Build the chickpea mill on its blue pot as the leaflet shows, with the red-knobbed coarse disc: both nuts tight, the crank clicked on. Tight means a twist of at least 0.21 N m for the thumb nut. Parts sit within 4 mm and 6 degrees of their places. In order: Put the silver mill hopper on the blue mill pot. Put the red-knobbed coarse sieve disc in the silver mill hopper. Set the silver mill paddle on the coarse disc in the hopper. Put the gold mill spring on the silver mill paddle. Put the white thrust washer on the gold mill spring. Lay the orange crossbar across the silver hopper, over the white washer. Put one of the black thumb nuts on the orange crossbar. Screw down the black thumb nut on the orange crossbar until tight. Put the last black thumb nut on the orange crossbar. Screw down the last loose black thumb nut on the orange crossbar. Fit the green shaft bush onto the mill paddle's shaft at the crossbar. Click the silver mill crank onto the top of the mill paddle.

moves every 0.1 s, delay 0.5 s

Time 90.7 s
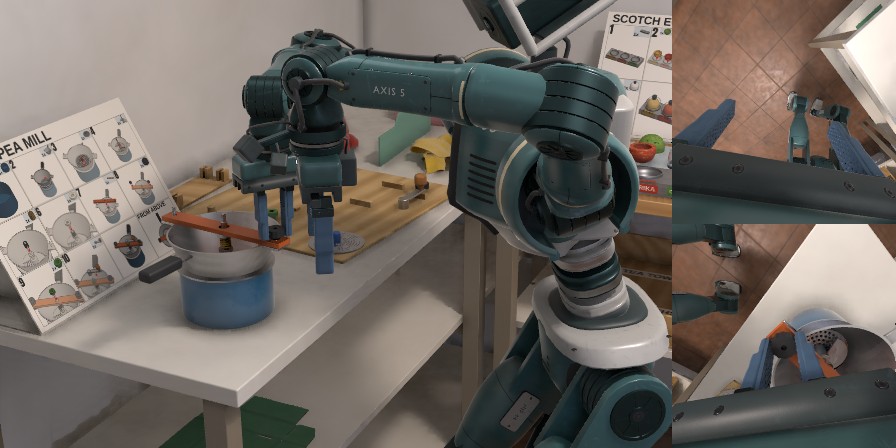C522 R473663649500600499405499468027e488612723 L492634566500600500491500600110e559582531

R501500500500556500500e503489499
R501500500500556500500
R501500500500556500500
R501500500500556500500
R501500500500557500500
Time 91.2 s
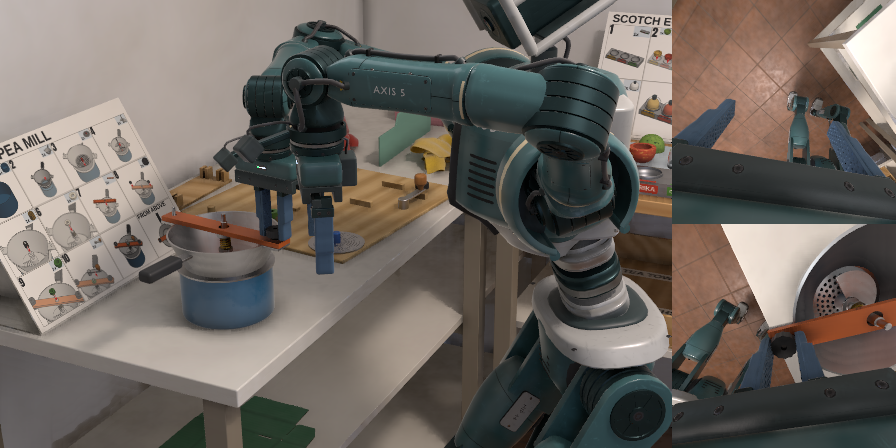C522 R473663649499600500425499567027e489608722 L492634566500600500491500600110e559582531

R500500500500557500500
R500500500500556500500
R500500500500556500500e504487496
R500500500500553500515
R500500500500533500506
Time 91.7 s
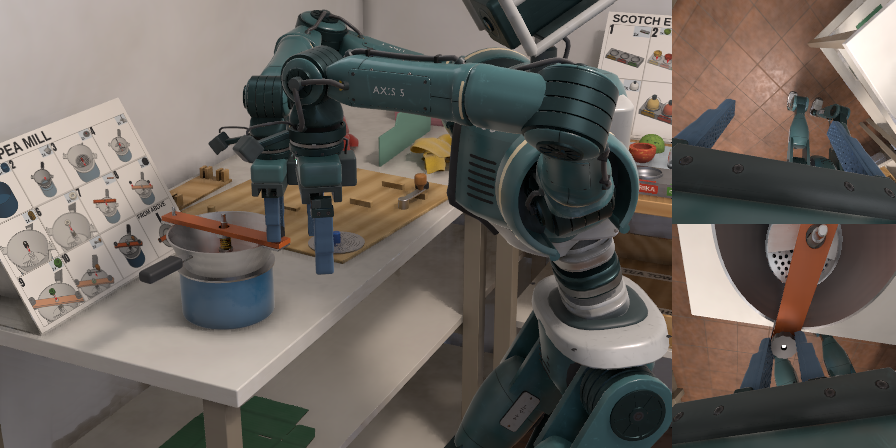C522 R473663649500600501520499598027e490603722 L492635566500600500491500600110e559583531

hold
hold
hold
hold
R500500500500477500500
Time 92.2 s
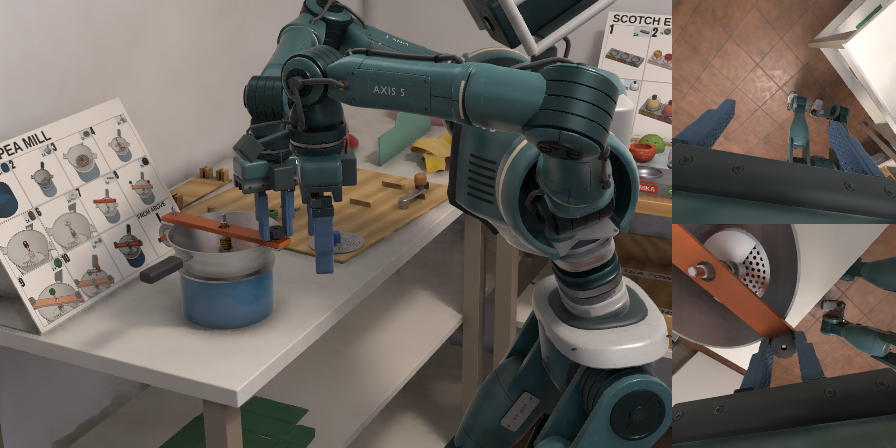C522 R473663649501600500594499533031e492597721 L492634566500600500491500600110e559582531

R500500500500454500500
R499500500500445500500
R499500500501444500500
R500500500500444500500
R500500499500444500500
R500500500500444500500
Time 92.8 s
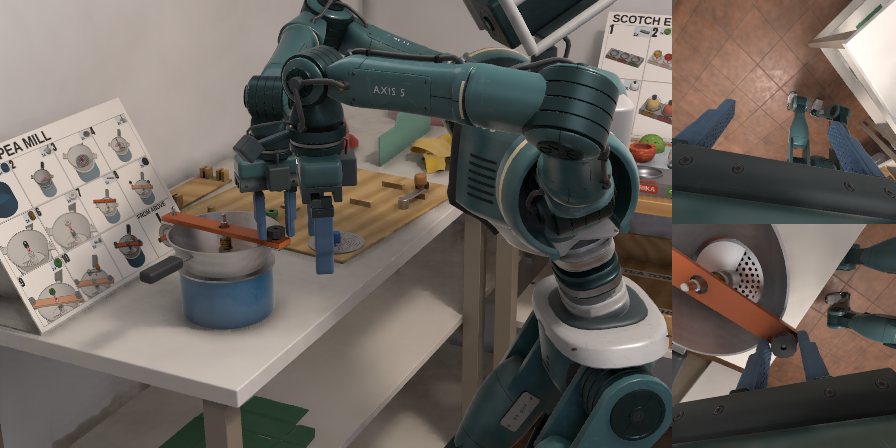C522 R473663649501600500593499536033e492598721 L493634566500600500491500600110e559582531

R500500500500444500500e498507501
R500500500500443500500
R500500500500444500500
R500500500500444500500
R500500500500444500500
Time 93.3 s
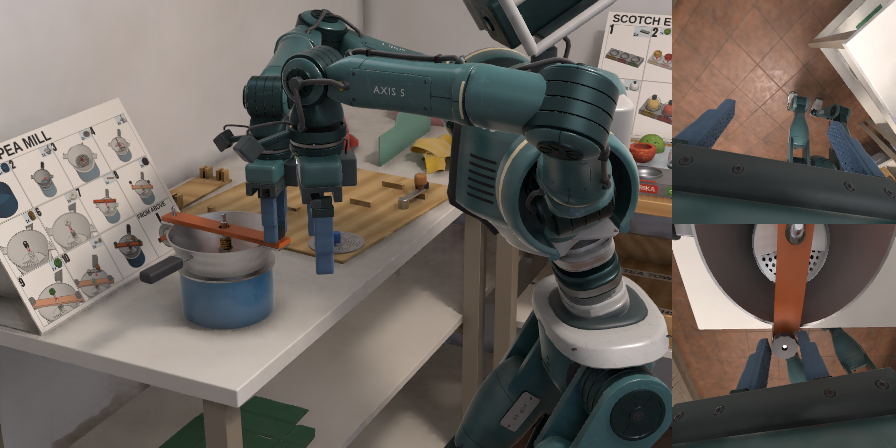C522 R473663649500600501516499599033e490604722 L492634566500600500491500600110e559582531

R500500500500444500500e499505501
R500500500500444500500
R500500500500444500500
R500500500500444500500
R500500500500444500500
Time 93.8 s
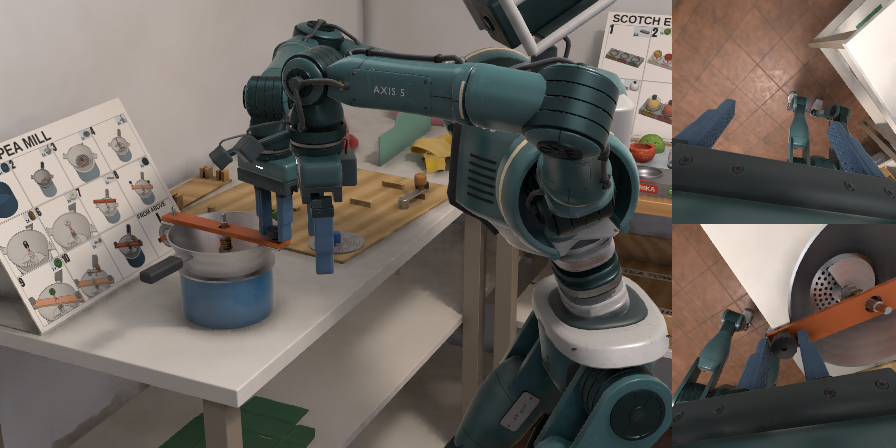C522 R473663649499600501423499563033e488608722 L492634566500600500491500600110e559582531

R500500500500444500500
R500501500500443499500
R500500500500444500500e499503498
R500500500500443500500
R500500500500443500500
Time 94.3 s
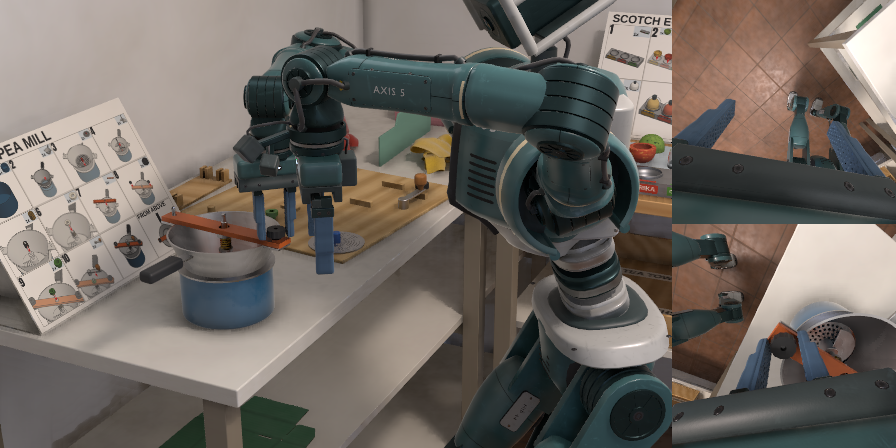C522 R473663649499600500406499465033e488612722 L492634566500600500491500600110e559582531

R500500500500443500500
R500500500500444500500
R500500500500444500500
R499500500500448500500
R500501500500467500500
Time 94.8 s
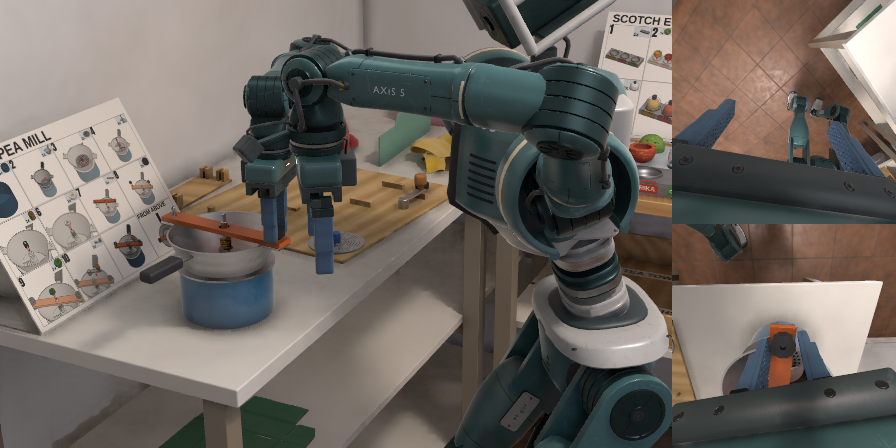C522 R473663649500600499483499401033e487615722 L492634566500600500491500600110e559582531

R500500500500488500500
hold
R500500500500500500467
hold
hold
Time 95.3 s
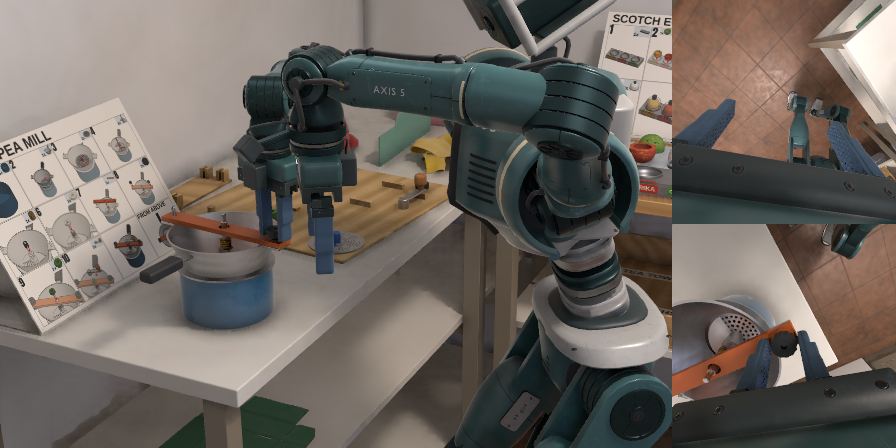C522 R473663649501600499576499435033e487618722 L492634566500600500491500600110e559582531

hold
hold
hold
R500500501501523500500e501493500
R500500501501547500500
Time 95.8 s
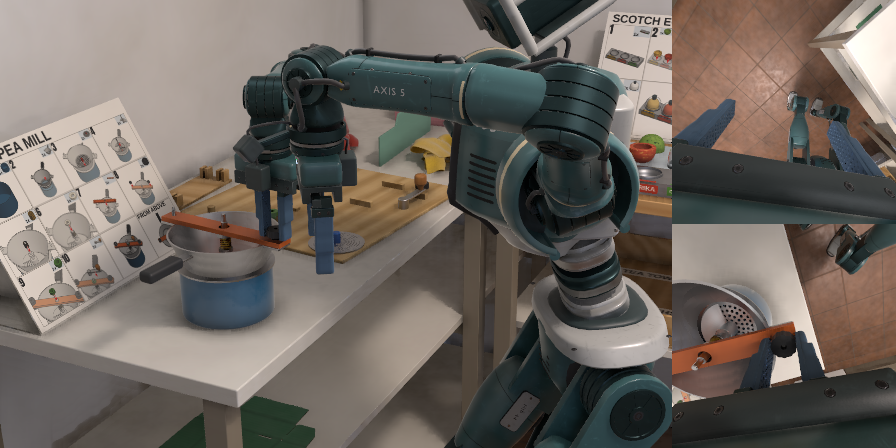C522 R473663649501600499582499443027e486619722 L492634566500600500491500600110e559582531

R500500501500556500500
R500500501500557500500
R500500501500557500500
R500500501501556500500
R500500501501555500500
R500500501500556500500e502492502
R500500501500557500500
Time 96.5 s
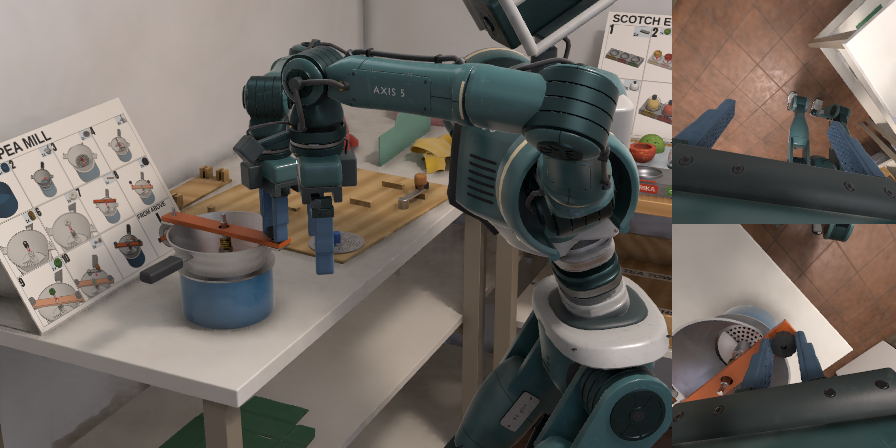C522 R473663649501600499541499409027e487616723 L492635566500600500491500600110e559582531

R501500502500557500500
R501500501500556500500
R501500501500556500500
R501500500500556500500
R501500500500556500500e502491499
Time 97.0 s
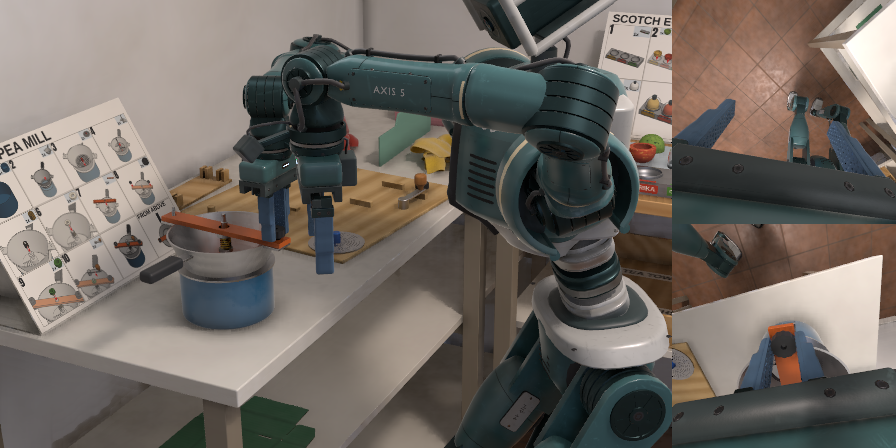C522 R473663649500600499442499419027e487614723 L492635566500600500491500600110e559583531

R501500500500556500500
R500501500500556500500
R500501500500557500500
R500501500500557500500
R500501499500557500500e502490498
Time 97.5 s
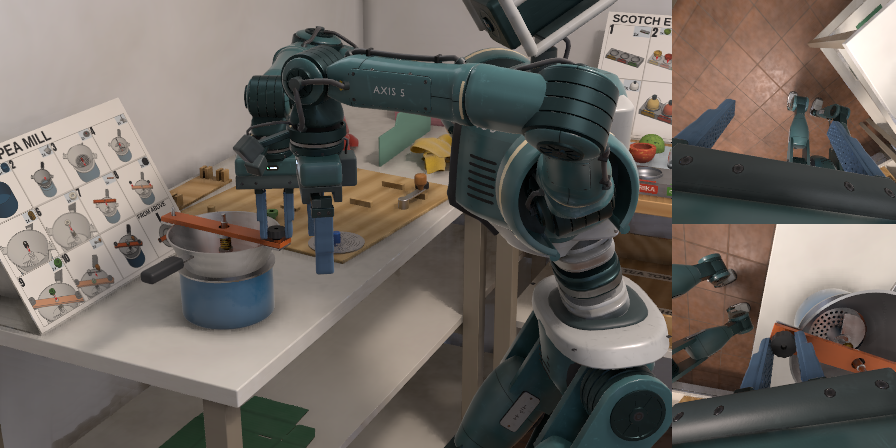C522 R473663649499600500400499510027e488611723 L492634566500600500491500600110e559583531

R500501499500556500500
R500501499500556500500
R500500500500557500500
R500500499500557500500
R500500499500556500500e504488497
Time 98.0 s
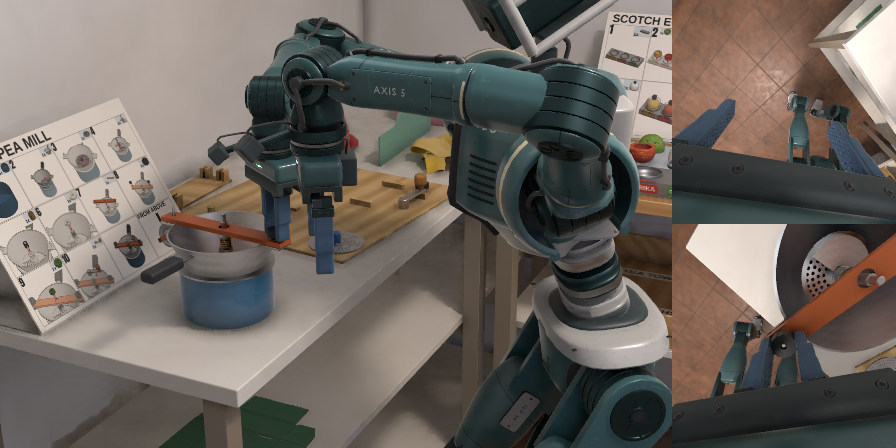C522 R473663649499600501459499591027e489607723 L493634566500600500491500600110e559583531

R499500499500556500500
R499500499500553500514
R499500500500533500506
R500500500500512500500
hold
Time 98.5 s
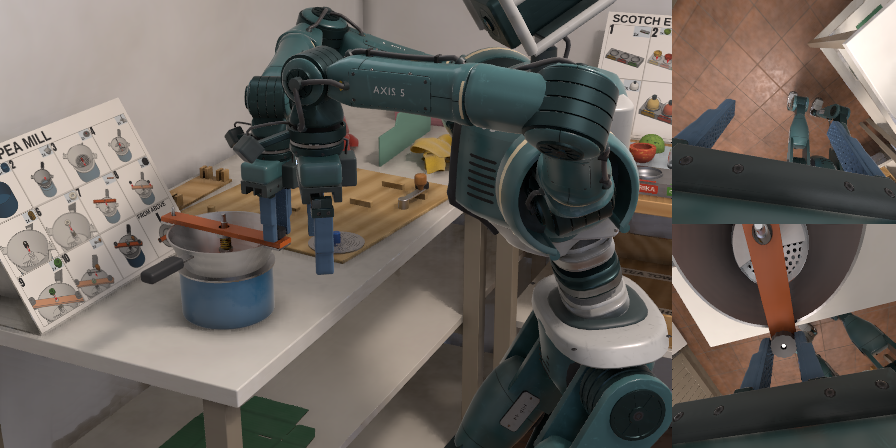C522 R473663649500600501558499581027e490602722 L492635566500600500491500600110e559582531

hold
hold
R500500500500477500500
R500500500500454500500
R500500500500445500500
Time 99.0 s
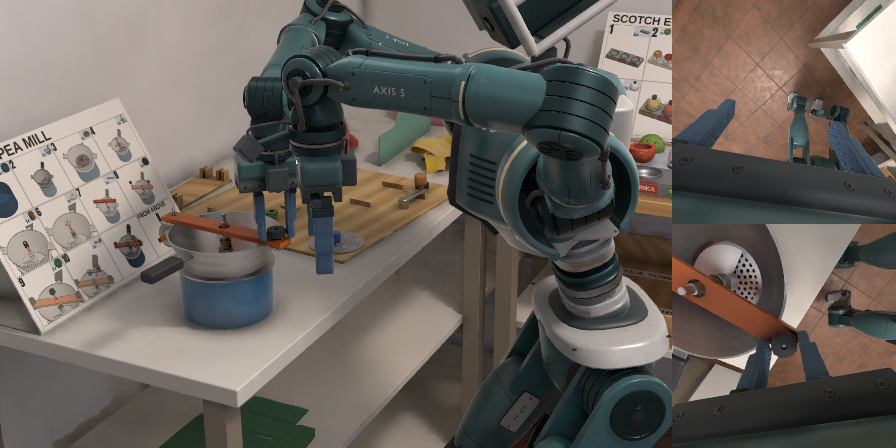C522 R473663649501600501597499523033e492598721 L492634566500600500491500600110e559583531

R500500500500443500500
R500500500500443500500
R499500501500444500500
R499501501500444500500e498507502
R500501501500444500500
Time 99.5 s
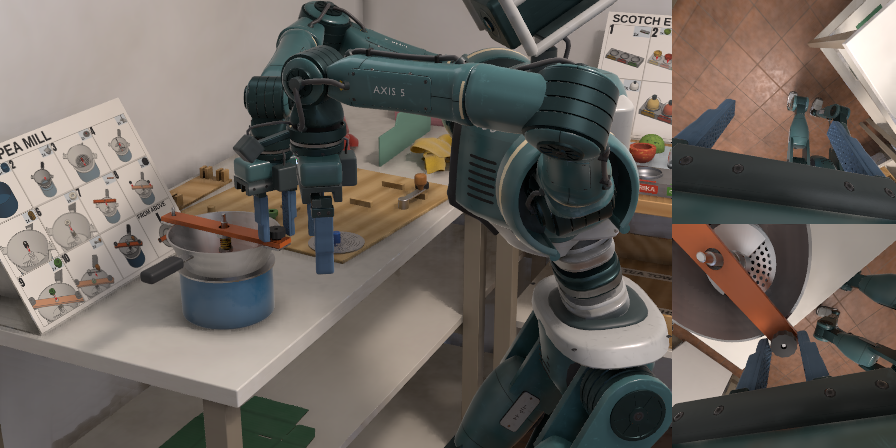C522 R473663649501600501579499562033e491600721 L492634566500600500491500600110e559583531

R501500500500443500500
R500500500500444500500
R499500500500443500500
R500500500500443500500
R500500500500444500500
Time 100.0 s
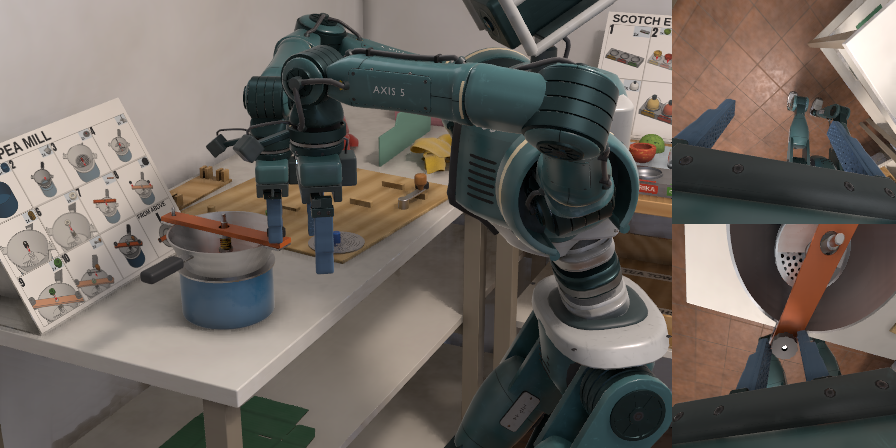C522 R473663649500600501485499599033e489605722 L492634566500600500491500600110e559582531

R501501500500444500500e499504500
R500500500500444500500
R500500500500444500500
R500500500500444500500
R500500500500444500500
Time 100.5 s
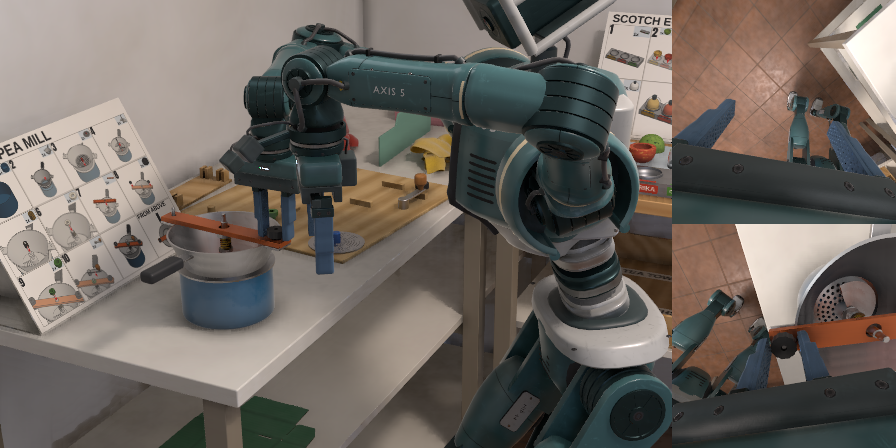C522 R473663649499600500407499536033e488610723 L492635566500600500491500600110e559582531

R500500500500443500500
R500500500500443500500
R500500500500443500500
R500500500500444500500e500501500
R500500500501444500500
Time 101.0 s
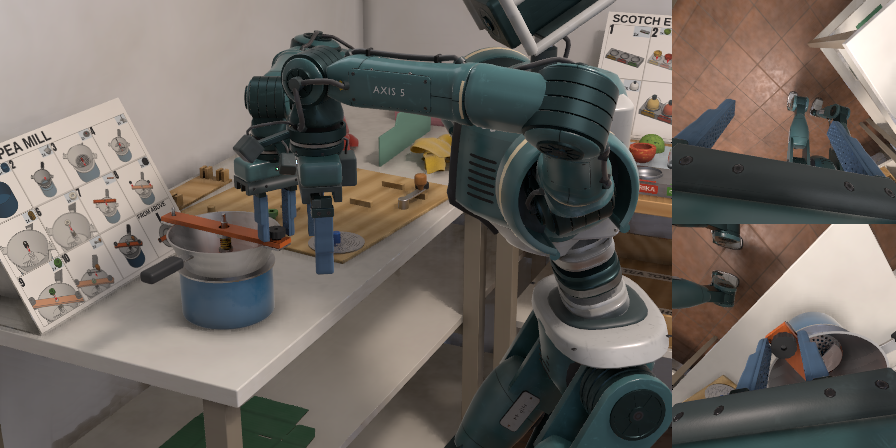C522 R473663649499600499421499438033e487613723 L492634566500600500491500600110e559582531

R499500500501444500500
R500500500500443500500
R500500501500447500500
R500500501500467500500
hold
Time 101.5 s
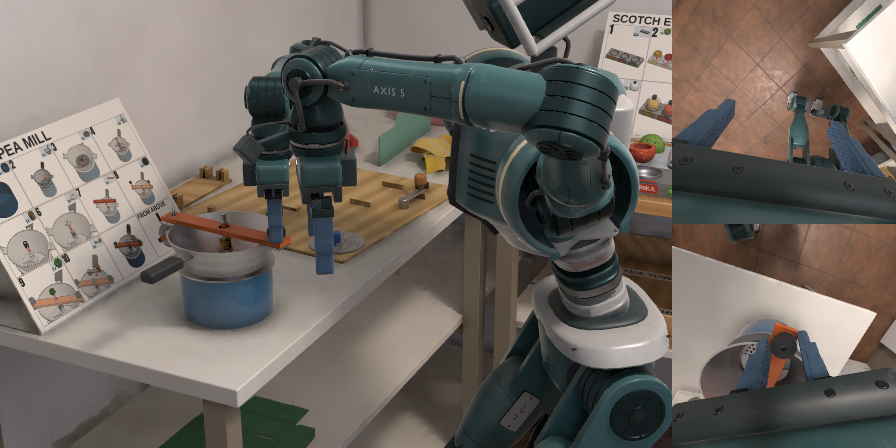C522 R473663649500600499514499401033e487616723 L492635566500600500491500600110e559582531

hold
R500500500500500500467
hold
hold
hold
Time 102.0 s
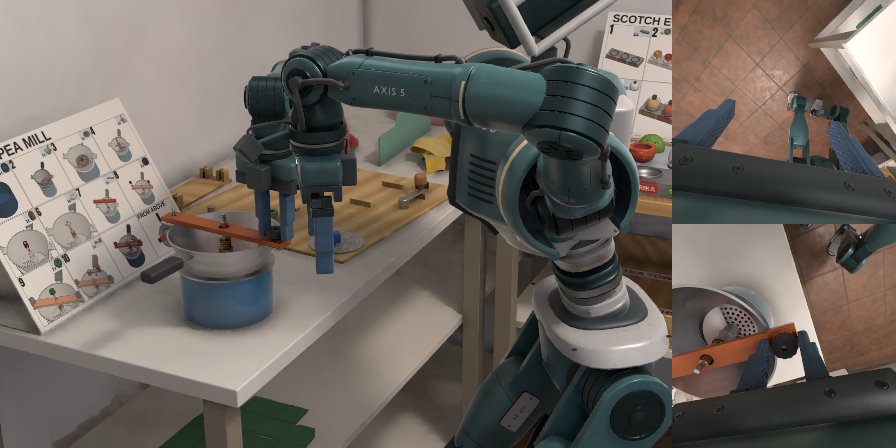C522 R473663650501600500582499443033e487618723 L492634566500600500491500600110e559583531

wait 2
R499500500500522500500
R500500500500544500500
R500500500500552500500
R500500500500553500500e501493500
R500500500500552500500
